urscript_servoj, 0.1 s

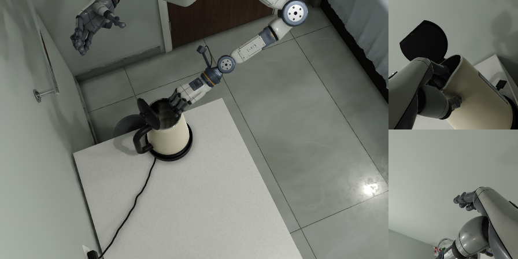R joints 43 0 -34 129 -15 -77 125, 492 23 1511, 64 75 17, 77 -64 -7, 96, tips 15 -12 123, 21 106 124, 4 106 125, -13 107 122, -28 104 102. L joints -1 69 -37 116 -7 -7 61, 411 171 1096, 40 -27 -88, -73 49 -48, 5, tips 17 -42 123, 23 -65 124, 4 -58 119, -13 -59 123, -28 -89 109. Torso joints 829. Camera 967 499 2299, -37 -18 -91, -39 92 -2
servoj([0.7457, 0.0081, -0.5950, 2.2483, -0.2657, -1.3378, 2.1792]) # right
rq_move(0) # right
set_thumb([0.015, -0.012, 0.123]) # right
set_index([0.021, 0.106, 0.124]) # right
set_middle([0.004, 0.106, 0.125]) # right
set_ring([-0.013, 0.107, 0.122]) # right
set_little([-0.028, 0.104, 0.102]) # right
servoj([-0.0118, 1.1962, -0.6502, 2.0331, -0.1175, -0.1274, 1.0690]) # left
rq_move(242) # left
set_thumb([0.017, -0.042, 0.123]) # left
set_index([0.023, -0.065, 0.124]) # left
set_middle([0.004, -0.058, 0.119]) # left
set_ring([-0.013, -0.059, 0.123]) # left
set_little([-0.028, -0.089, 0.109]) # left
set_torso([0.829])

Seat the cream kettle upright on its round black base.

servoj([0.7444, 0.0087, -0.5955, 2.2518, -0.2664, -1.3389, 2.1790]) # right
servoj([-0.0668, 1.1497, -0.5952, 2.0041, -0.1563, -0.0934, 1.0573]) # left
rq_move(255) # left
set_thumb([0.017, -0.071, 0.107]) # left
set_index([0.023, -0.059, 0.122]) # left
set_middle([0.005, -0.049, 0.112]) # left
set_ring([-0.013, -0.055, 0.121]) # left
set_little([-0.027, -0.092, 0.108]) # left
